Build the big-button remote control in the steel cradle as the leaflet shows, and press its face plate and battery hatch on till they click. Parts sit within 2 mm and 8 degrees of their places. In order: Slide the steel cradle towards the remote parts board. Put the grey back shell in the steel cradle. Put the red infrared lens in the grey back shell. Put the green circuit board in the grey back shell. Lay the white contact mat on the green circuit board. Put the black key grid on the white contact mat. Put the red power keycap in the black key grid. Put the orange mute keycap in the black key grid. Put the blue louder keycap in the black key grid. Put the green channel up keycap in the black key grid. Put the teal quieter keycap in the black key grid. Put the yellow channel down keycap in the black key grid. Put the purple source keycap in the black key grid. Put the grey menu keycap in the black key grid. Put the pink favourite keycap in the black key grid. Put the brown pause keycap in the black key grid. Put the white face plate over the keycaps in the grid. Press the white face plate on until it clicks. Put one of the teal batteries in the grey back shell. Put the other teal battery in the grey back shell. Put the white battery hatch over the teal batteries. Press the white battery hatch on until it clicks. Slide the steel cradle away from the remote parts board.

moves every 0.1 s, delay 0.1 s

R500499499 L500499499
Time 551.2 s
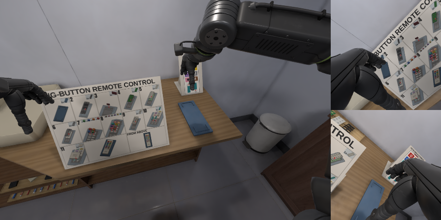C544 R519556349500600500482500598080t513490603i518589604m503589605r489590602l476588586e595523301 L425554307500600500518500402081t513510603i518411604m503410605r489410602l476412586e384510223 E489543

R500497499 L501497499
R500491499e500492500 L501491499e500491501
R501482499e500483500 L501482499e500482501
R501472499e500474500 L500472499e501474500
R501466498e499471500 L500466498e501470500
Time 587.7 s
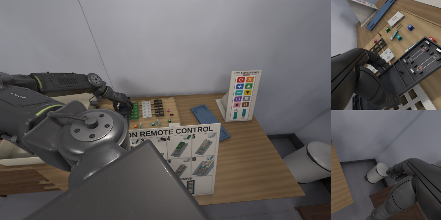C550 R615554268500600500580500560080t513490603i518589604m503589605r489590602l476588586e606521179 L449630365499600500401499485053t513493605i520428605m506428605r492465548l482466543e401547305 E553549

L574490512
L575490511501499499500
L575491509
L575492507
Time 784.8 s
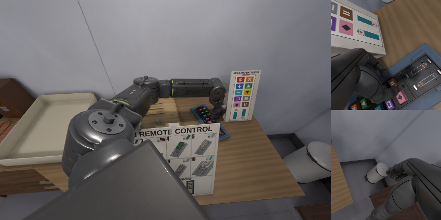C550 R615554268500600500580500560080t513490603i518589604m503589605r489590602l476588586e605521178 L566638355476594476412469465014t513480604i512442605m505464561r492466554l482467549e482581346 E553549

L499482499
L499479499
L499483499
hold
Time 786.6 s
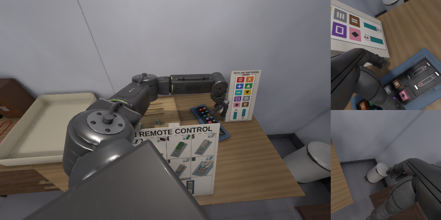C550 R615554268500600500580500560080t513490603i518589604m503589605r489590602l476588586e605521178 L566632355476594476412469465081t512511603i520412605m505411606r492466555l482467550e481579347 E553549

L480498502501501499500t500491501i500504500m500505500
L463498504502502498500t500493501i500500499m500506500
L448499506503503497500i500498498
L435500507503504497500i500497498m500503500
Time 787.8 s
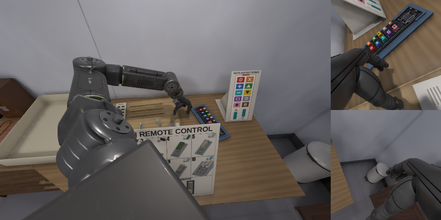C550 R615554268500600500580500560080t513490603i518589604m503589605r489590602l476588586e606521178 L519632361483598486406480472066t513500605i519421607m505421605r491466555l482467550e436560344 E553549

L425500508504504496500t500496500i500494498m500502500e467452476
L425500509504504496500t500491501i500496499m500504500r500500498l500499499e470459474
L425500509503504496500t500487501i500499500m500506500l500500498
L425500509503504496500t500504500i501498499m500498500r500500501l500500501
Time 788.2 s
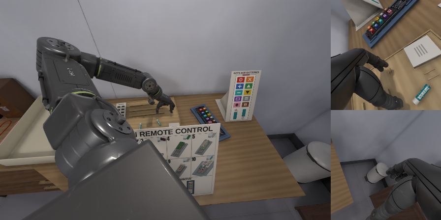C550 R615554268500600500580500560080t513490603i518589604m503589605r489590602l476588586e606521179 L496633364487599491404485476063t513497605i519419607m505423605r491466555l482467549e425544337 E553549

L425501509503504496500t500508499i501498498
L425501509503504495500i501498498
L425501509503504495500i500497498
L426501509504504495500i500497498
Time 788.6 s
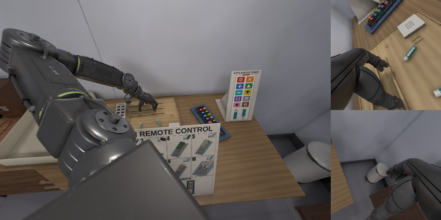C550 R615554268500600500580500560080t513490603i518589604m503589605r489590602l476588586e606521179 L474633368491599494403490479066t512499605i520421607m505421605r491466556l482467550e416538327 E553549

L426501508504504495500i500497498e474517467
L428501507504504496500t500496500i500494498m500502500r500500499l500500499e476523468
L433502506503504496500t500491501i500496499m500504500r500500498l500500498e480528472
L447505504502503497500t500487501i500499500m500506500r500500497l501500498e487525481
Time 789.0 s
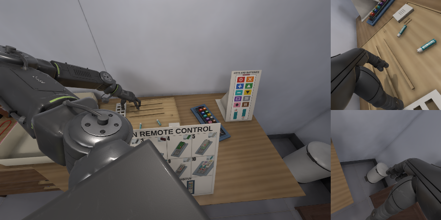C550 R615554268500600500580500560080t513490603i518589604m503589605r489590602l476588586e606521179 L451633371497600498402497483066t513500604i520421607m505421605r491466556l482467550e408542317 E553549

L462509503501502498500t500503500i500499499m500498500r500500501l501500501e493522490
L478508501i500503499e497515496
Lt500509499i500503499l500500501
L496501499
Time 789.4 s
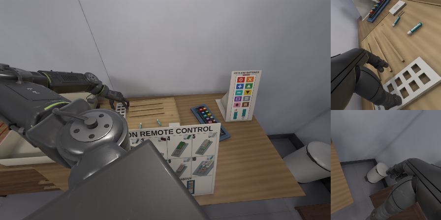C550 R615554268500600500580500560080t513490603i518589604m503589605r489590602l476588586e606521179 L437636373500600500401500486062t512496605i519421607m505422605r491466555l482467550e405550312 E553549

Li501498499
hold
hold
L500508499
L500516499
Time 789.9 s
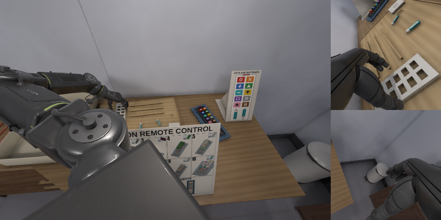C550 R615554268500600500580500560080t513490603i518589604m503589605r489590602l476588586e606521179 L436636373500600500401500486066t512500604i520422606m505421605r491466556l482467550e404550312 E553549

L500521499e502518502
L500520499
L500513499
Lt500497500i500501499m500503500
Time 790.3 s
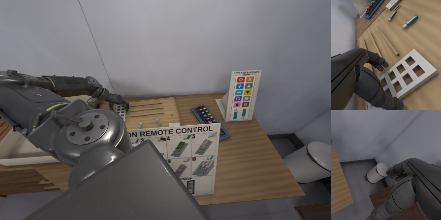C550 R615554268500600500580500560080t513490603i518589604m503589605r489590602l476588586e606521179 L436641373500600500401500486066t512500604i520421606m505421605r491466556l482467550e405555313 E553549

Lt500491500i500506499m500508500
L500501499t500496500i500506500
Lt500494500i500502500m500503500r500500499
L500500499t501489500i499504501m500504500r500500498l500500498
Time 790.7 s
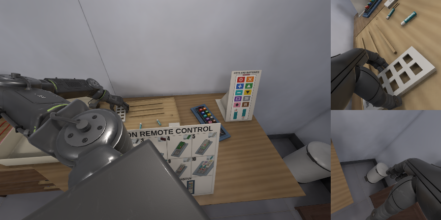C550 R615554268500600500580500560080t513490603i518589604m503589605r489590602l476588586e606521179 L436643373500600500401500486056t513495604i520426605m505426605r491466556l482467550e405556313 E553549

Lt501482499i499506500m500506499r500500497l501500498
Lt501484499i499507500m500507499
Li500508500m500509499r500500498l501499498
Lt500485499r500500498
L500498499r500500498l500500498
L500491499r500500498l500500498
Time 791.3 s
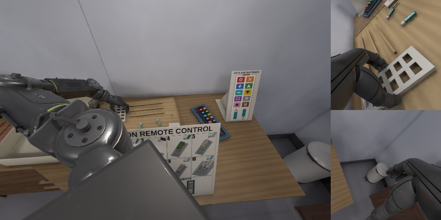C550 R615554268500600500580500560080t513490603i518589604m503589605r489590602l476588586e606521179 L436643373500600500401500486053t513493605i520427606m506427605r492466552l482467546e405556313 E553549

L502482499
L514473498500499499500r500500498l500500498
L529471496500498499500
L546477495500497500500
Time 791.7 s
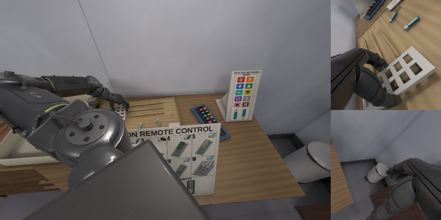C550 R615554268500600500580500560080t513490603i518589604m503589605r489590602l476588586e606521179 L438638373500600500401500485053t512493605i520427606m506427605r492467550l482467545e405554312 E553549

L559486495500497500500m499508499r500499498l500499499
L568493495500496500500
L572497494500496499500
L573498493500496499500
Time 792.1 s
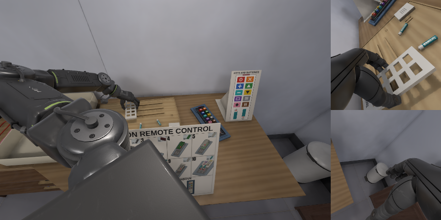C550 R615554268500600500580500560080t513490603i518589604m503589605r489590602l476588586e606521179 L458634372499600500402499481053t512493605i520427606m505427605r492466548l482466543e407548316 E553549

L573498493500496499500
L573498493501496499500
L573498493501496499500
L574499493500496499500
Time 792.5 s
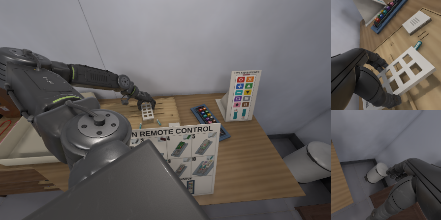C550 R615554268500600500580500560080t513490603i518589604m503589605r489590602l476588586e606521179 L478634370499600500403499477053t512493605i520427606m505427605r492466548l482466543e412546324 E553549

L574499493500496499500
L574499493500496499500
L574498493500496499500
L574498494501496499500
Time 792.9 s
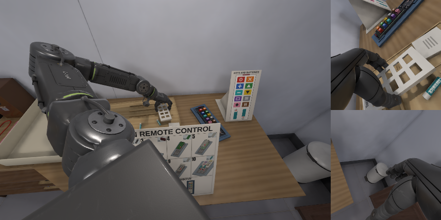C550 R615554268500600500580500560080t513490603i518589604m503589605r489590602l476588586e606521179 L503634368499600499404499473053t512493605i520427606m505427605r492466548l482466543e425549337 E553549

L573498495501495499500
L573498495501495499500
L573497495501495499500
L573497495501495499500
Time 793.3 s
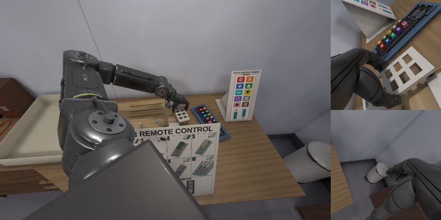C550 R615554268500600500580500560080t513490603i518589604m503589605r489590602l476588586e606521179 L523634367500600499405499469053t512493605i520427606m505427605r492466548l482466543e434556343 E553549

L572498495501495500500e556526518
L570498495501496500500e559523515
L565499495501496500500
L552502496
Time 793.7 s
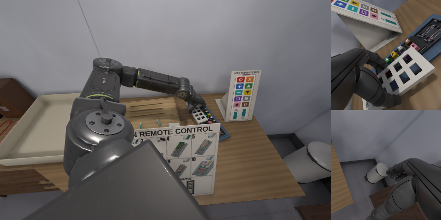C550 R615554268500600500580500560080t513490603i518589604m503589605r489590602l476588586e605521178 L548634365500600500406500465053t512493605i520427606m505427605r492466548l482466543e455567350 E553549

L537505496
L521505498
hold
L503501499
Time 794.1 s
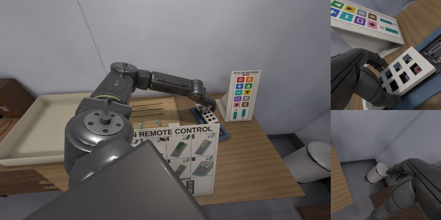C550 R615554268500600500580500560080t513490603i518589604m503589605r489590602l476588586e605521178 L557635364500600500407500463053t512493605i520427606m505427605r492466548l482466543e462570350 E553549

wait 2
L500500499
L500502499499500499500
L500505498
L499507498498500500500
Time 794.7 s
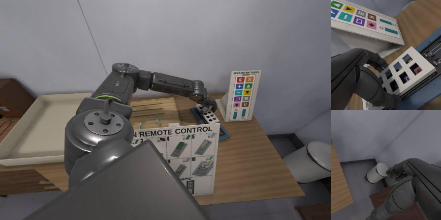C550 R615554268500600500580500560080t513490603i518589604m503589605r489590602l476588586e605521178 L557636364500600500407500463053t512493605i520427606m505427605r492466548l482466543e464570350 E553549

L499508499499500500500
L500507499
L500506499
L500505499t501488499i499505500m500506500r500499500
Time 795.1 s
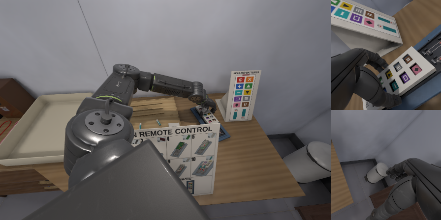C550 R615554268500600500580500560080t513490603i518589604m503589605r489590602l476588586e605521178 L557638364500600499407500463053t512493605i520427606m505427605r492466548l482466543e464571350 E553549

L499504499t500496500i500502500m500502500
Lt500501500i500499500m500499500r500501500
L499501499t500501500i500499500m500499500r500501500
Lt500502500i500498500m500498500
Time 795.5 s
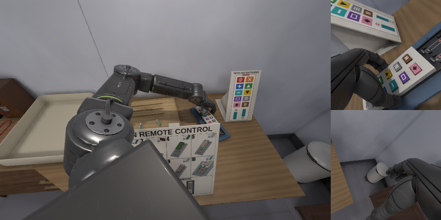C550 R615554268500600500580500560080t513490603i518589604m503589605r489590602l476588586e605521178 L557640364500600499407500463056t512495605i520426606m505426605r492466548l482466543e464572350 E553549

Lt500502500i500497500m500498500
Lt500506500i500495500m500495500r500500501l500500501
Ll500500502
Lr500499504l500501502
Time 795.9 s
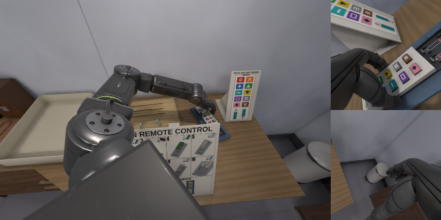C550 R615554268500600500580500560080t513490603i518589604m503589605r489590602l476588586e605521178 L557640364500600499407500463061t512497605i520423606m505423605r492466548l482466543e464572350 E553549

Lr500500504l501501505
L500495499
L500492499t501498500i500502500m500503500r500501504l501501504
L500490499501499500500t501492500i500507500m500505500
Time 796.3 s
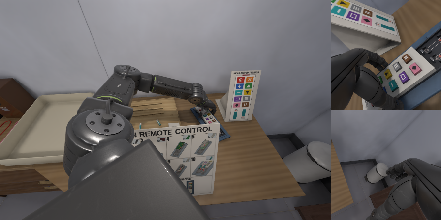C550 R615554268500600500580500560080t513490603i518589604m503589605r489590602l476588586e605521178 L557640364500600499407500463068t512501605i520421606m505421605r492466552l482467548e464572350 E553549

L500492499t500490500i500509500l500500501
Lt500496500i500504500m500505500
L500499498501500500500t500496500i500504500m500505500
L500502498t500499500i500501500m500501500
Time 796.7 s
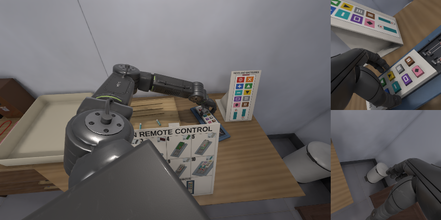C550 R615554268500600500580500560080t513490603i518589604m503589605r489590602l476588586e605521178 L558638364500600499407500463054t513493605i520428606m505426605r492467555l482467550e464571350 E553549

L500504498t500492500i500504500m500503500r500499499l500500499
L500504499t500500499i500500499m500501500r500500501l501500500
L500504499t500493499i500504499m500505499r500499500l500500499
Li500504500r500500498l500500498
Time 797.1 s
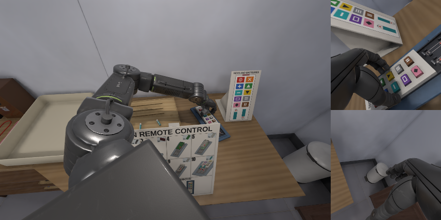C550 R615554268500600500580500560080t513490603i518589604m503589605r489590602l476588586e605521179 L558638364500600500407500463049t512491605i520430605m505429605r492466555l482467550e464572350 E553549

L499503499r500500498
L499500499t501498501i500500501m500501500l500500499
L499498498t501506501i500494501m500495501r500500501l500500501
L500498496t501510501i500491500m500491501r500500502
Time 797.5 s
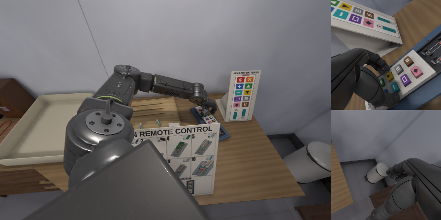C550 R615554268500600500580500560080t513490603i518589604m503589605r489590602l476588586e605521179 L558639364500600500407500463046t512489604i520431605m505430605r492466553l482467548e465572350 E553549

L502500493t501512500i500491499
L502504492t500510499i500495499l500500501
L502507491t500499500i500501500m500503500
L501507494t500490500i500506500m500509500
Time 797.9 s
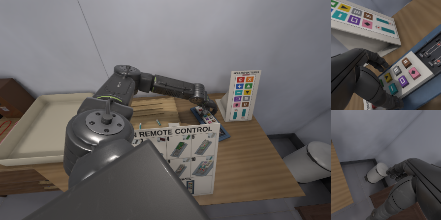C550 R615554268500600500580500560080t513490603i518589604m503589605r489590602l476588586e605521178 L558639362500600500407500463066t513500605i520422605m505422606r492466555l482467549e465572350 E553549

L501505496t500489500m500509499
Lt500496500i500505500m500505500
L500500499t500503500i500505500m500499500
L500498499t500496500i500502500m500502500
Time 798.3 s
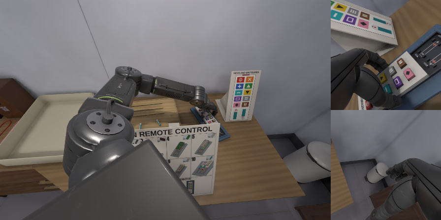C550 R615554268500600500580500560080t513490603i518589604m503589605r489590602l476588586e605521178 L559641361500600500407500463056t512496605i520428605m505427606r492466555l482467550e465573350 E553549

Lt501487500i500504500m500506499r500500498l501500499
L499496499t501480498i499509500m500510498l501500498
Lr500500497
Lt501481498i499510499m500510498l500500498
Li499511499r500500498l500500498
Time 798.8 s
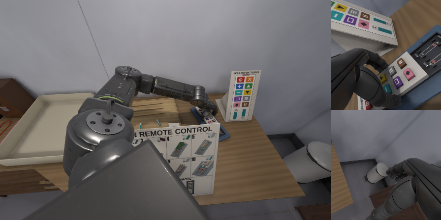C550 R615554268500600500580500560080t513490603i518589604m503589605r489590602l476588586e605521178 L559640361500600500407500463053t513494605i520428605m505428605r492466553l483467548e465573349 E553549

L500498499r500500498
Lr500500498l500500498
hold
Lr500500498l500499498
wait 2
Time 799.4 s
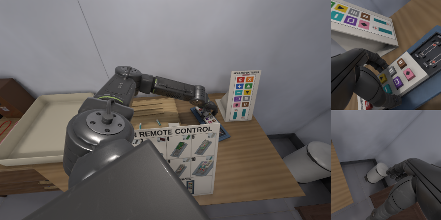C550 R615554268500600500580500560080t513490603i518589604m503589605r489590602l476588586e605521178 L559640361500600500407500463053t513494605i520429605m505428605r492466549l482466544e465573350 E553549

L499498498r499499499l500499499
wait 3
L500500499r500499499
hold
L499501498
L499502498t500486499i500507500m500507499
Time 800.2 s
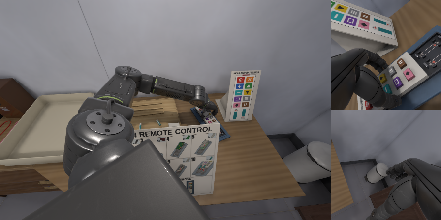C550 R615554268500600500580500560080t513490603i518589604m503589605r489590602l476588586e605521178 L559640361500600500407500463053t512494605i519429605m505428605r491465548l482465543e465573350 E553549

Lt500495500i500502500m500503500
L499500499500500501500t500501500i500499500m500499500
L499493499t500501500i500499500m500499500
L500484499t500502500i500499500m500498500
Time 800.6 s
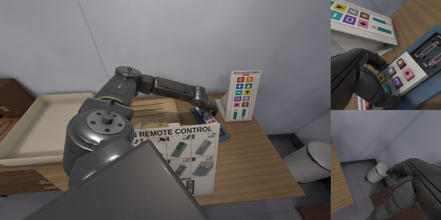C550 R615554268500600500580500560080t513490603i518589604m503589605r489590602l476588586e605521178 L559641361500600500407500463056t512495604i519427605m505427605r491465547l482465543e465573349 E553549

L500475499t500503500i500498500m500498500
L500471499t501506500i500494500m500495500r500500501l500500501
L499476499m500495500r500502503l500501503
Lr500501505
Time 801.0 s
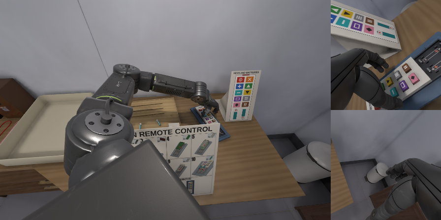C550 R615554268500600500580500560080t513490603i518589604m503589605r489590602l476588586e605521178 L559634361500600500407500463064t512499605i520423605m505423605r491465548l482465544e465571350 E553549

Lt500501500r500501503l501502503
Lr500500502l501501503
Lr500500502l501501502
hold
Ll500500501
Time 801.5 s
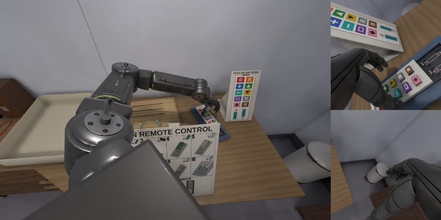C550 R615554268500600500580500560080t513490603i518589604m503589605r489590602l476588586e605521178 L559631361499600500407499463068t513501605i520421605m505421605r492466553l482467548e464570350 E553549

Lt500501500i499498500m500505499r500500501
Lt500504500i497495500m499520493r500500501
Lt500507499i495493499m499537476r500500502l500500501
Lt500507499i494493499m500535464
Lt500505499i498495499m499521468
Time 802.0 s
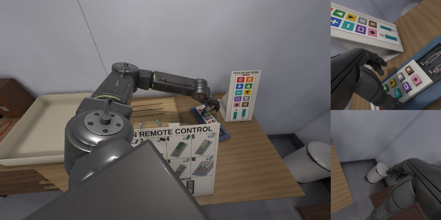C550 R615554268500600500580500560080t513490603i518589604m503589605r489590602l476588586e605521178 L559631361499600500407499463064t512505604i517415605m506442597r492466554l482467549e464570350 E553549

Li498497499m500507480
Li498500500m501502492
Lm501501496
L498499499t500498501i498507502
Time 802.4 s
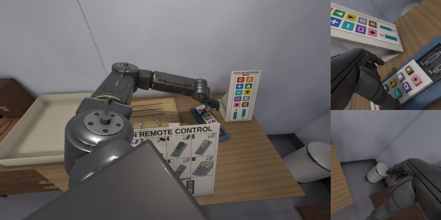C550 R615554268500600500580500560080t513490603i518589604m503589605r489590602l476588586e605521178 L559631361499600500407499463061t512510603i514411604m505463564r492466555l482467550e464570350 E553549

L490500498500501500500t500493501i499512497
L478501496500502500500t500490498i500511495
L460503494500504500500t500489494i500511488
L444504491500506500500i501510489
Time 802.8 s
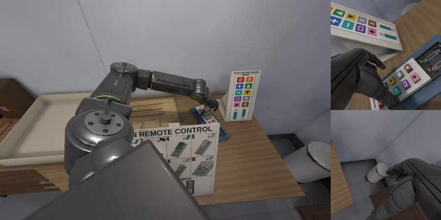C550 R615554268500600500580500560080t513490603i518589604m503589605r489590602l476588586e605521178 L556632361499600500407499463049t512505604i512423603m505464562r492466555l482467550e462569350 E553549

L431505489500507500500t501496495i501510492
L425505488500508500500i501510497
L422505487500508500500t499504490i501510499
L421505487499508500500t499500488i501505500
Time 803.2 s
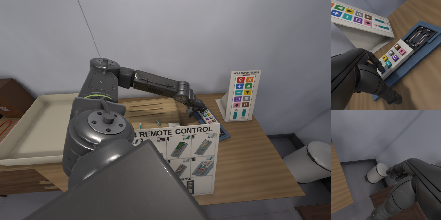C550 R615554268500600500580500560080t513490603i518589604m503589605r489590602l476588586e605521178 L538633358500600501405500470031t514493604i513435592m505464562r492466555l482467550e445564347 E553549

L421506487499508500500t500492491i501505500
L421506488499508500500t501489494
L421506487499509500500t501489497e459463470
L421506487499509500500t501490499i500501500e464463469
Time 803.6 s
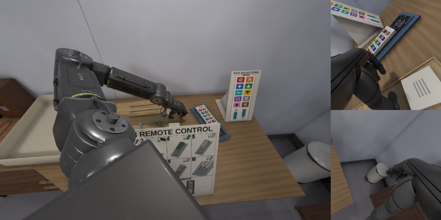C550 R615554268500600500580500560080t513490603i518589604m503589605r489590602l476588586e606521179 L511635354500600500402500479020t514486591i515443592m505464562r492466556l482467550e425549337 E553549

L421505488500508501500t499500500i500502499e466470466
L421505490501507501500t500499499i501505498m500500498r500500498l500500499
L423505490501507501500t500499500i500499500m499500500r500499500l500500501
L428506490500507499500t501497500m500500501r500500501
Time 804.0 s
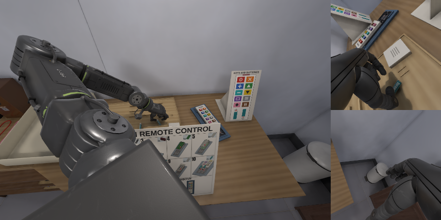C550 R615554268500600500580500560080t513490603i518589604m503589605r489590602l476588586e606521179 L490637351499600500401499487015t513482590i515445591m505464562r492466555l482467550e417542329 E553549

L443509489499506498500t500497500i499498501m500500501r500500501
L459511491499505498500t500498499i500503499m500500499r500500499l501500499
L477510494t500498500i499500500m500499500r500500499l501500500
Li500499500m500500501r500501500
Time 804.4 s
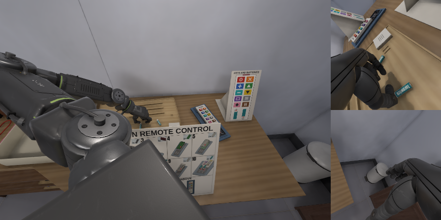C549 R615553268500600500580500560080t513490603i518589604m503589605r489590602l476588586e606521179 L470640349500600501400500494011t514478590i515445591m505464562r492466555l482467550e406545314 E553549

Lm500500501r500500501
hold
hold
hold
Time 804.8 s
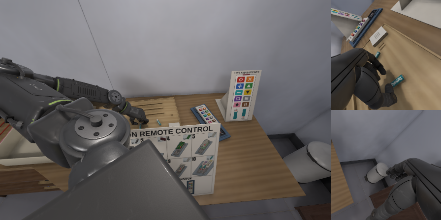C550 R615554268500600500580500560080t513490603i518589604m503589605r489590602l476588586e606521179 L468641348500600500400500495011t514477590i514444591m505464563r492466556l483467550e405546314 E553549

L500506499500499501500
L500513499
L500518499
L500517500500499500500
